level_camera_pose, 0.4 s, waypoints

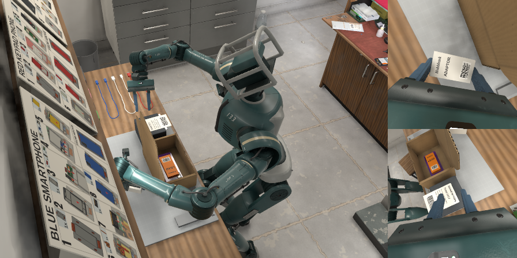R -184 1195 1228, 10 76 -64, -99 0 -15, 40. L -203 1275 893, 9 93 35, 97 0 -24, 87. Base. Camera 1359, 2 73 68, 100 -3 0
R454799557510576436401500485040 L449819473509593535597500476087 B500500500

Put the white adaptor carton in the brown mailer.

L467812448495597522598501518077
